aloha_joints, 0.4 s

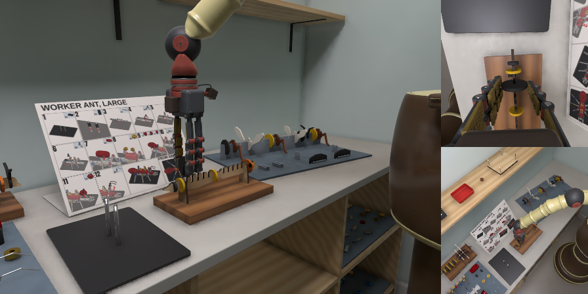R joints -67 41 33 61 0 44 -43, 306 645 124, 0 0 -100, 94 34 0, 48. Torso joints 352. Base. Camera -431 849 338, 90 -36 -23, -37 -93 0
[-1.169, 0.721, 0.574, 1.069, -0.007, 0.770, -0.743, 0.37, 0.352, 0.000, 0.000, 0.000]

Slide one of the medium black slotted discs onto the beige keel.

[-1.169, 0.727, 0.574, 1.065, -0.007, 0.768, -0.743, 0.33, 0.352, 0.000, 0.000, 0.000]
